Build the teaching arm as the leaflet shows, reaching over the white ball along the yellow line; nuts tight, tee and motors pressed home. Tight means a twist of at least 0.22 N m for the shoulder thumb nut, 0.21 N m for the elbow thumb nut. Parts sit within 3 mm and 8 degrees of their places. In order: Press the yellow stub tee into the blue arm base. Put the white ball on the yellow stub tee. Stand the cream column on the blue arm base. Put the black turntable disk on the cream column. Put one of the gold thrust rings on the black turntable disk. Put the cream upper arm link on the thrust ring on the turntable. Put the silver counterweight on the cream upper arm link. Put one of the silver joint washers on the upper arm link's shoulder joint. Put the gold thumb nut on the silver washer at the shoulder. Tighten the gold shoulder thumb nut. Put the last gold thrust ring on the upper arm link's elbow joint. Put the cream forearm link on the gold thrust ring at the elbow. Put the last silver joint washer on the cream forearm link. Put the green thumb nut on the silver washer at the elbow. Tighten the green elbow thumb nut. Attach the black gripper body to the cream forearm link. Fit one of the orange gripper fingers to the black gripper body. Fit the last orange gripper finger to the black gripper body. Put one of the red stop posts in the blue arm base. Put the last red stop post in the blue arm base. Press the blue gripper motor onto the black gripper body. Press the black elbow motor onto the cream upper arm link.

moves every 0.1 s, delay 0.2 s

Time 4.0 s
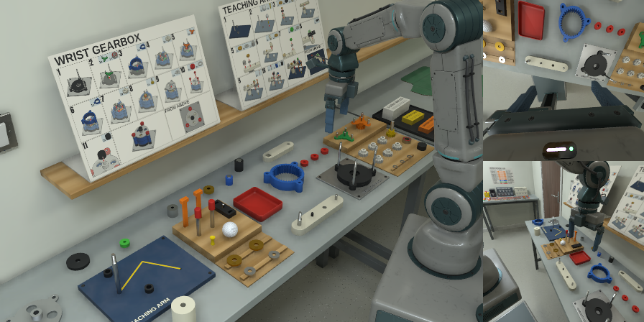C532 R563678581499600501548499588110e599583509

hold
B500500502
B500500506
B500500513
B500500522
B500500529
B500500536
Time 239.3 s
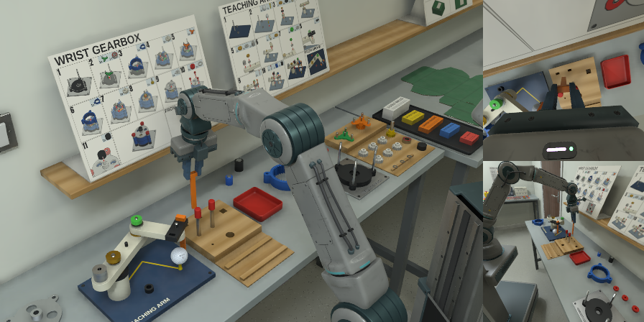C532 R463695545492598517588499548023e519621467

R492461451499526500500
R494468447499526500500
R494473443500527500500
R493482442500526499500
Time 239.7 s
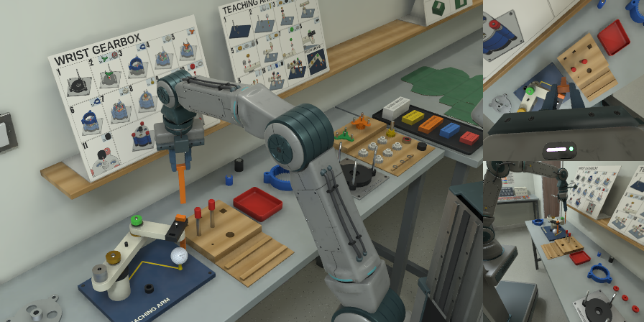C532 R459680528497598519598500517023e521616456

R490491444499525499500
R492504457499521500500
R495514474500515500500
R499517489500508500500
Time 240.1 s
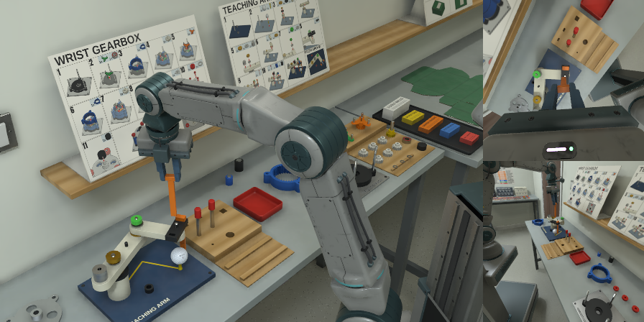C532 R455674506504598518598499482023e525612445

R499511497
hold
hold
hold
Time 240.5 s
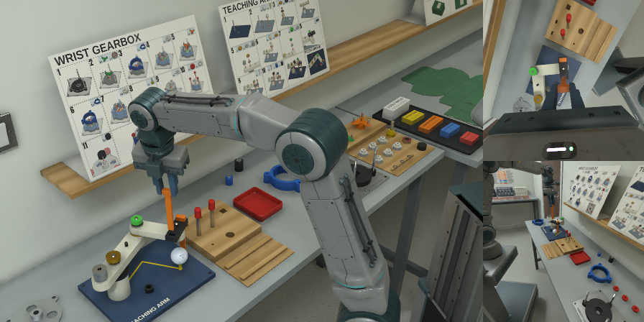C532 R454679501506598518596499472023e525612442

hold
R500505500500501500500e501500504
R500510500500502500500
R501513501
R500512500
R500508500
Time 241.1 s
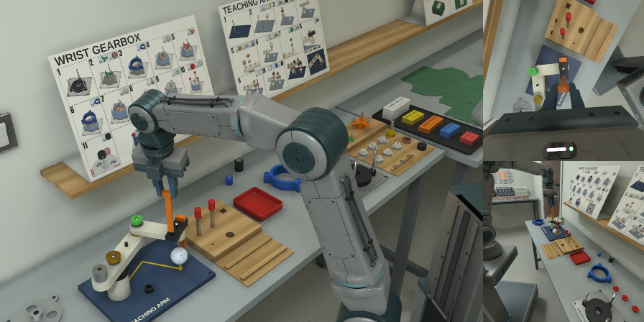C532 R454681501507598518596499470023e525612444

hold
R500505501
hold
hold
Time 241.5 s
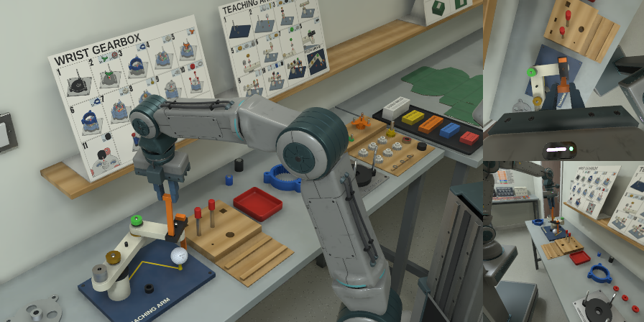C532 R454683501506598518596500470023e525612444

hold
hold
hold
R500499501
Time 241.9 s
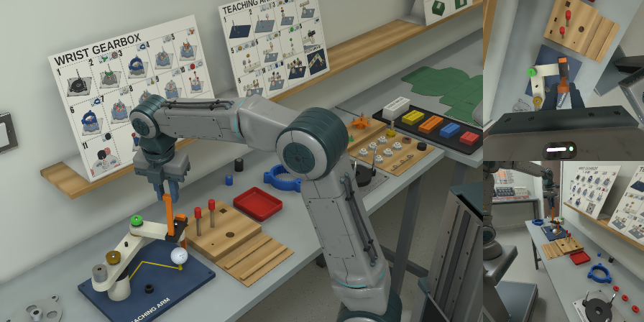C532 R454683501506598518596500470023e525612444

R500494500
R500494500
hold
R500499500
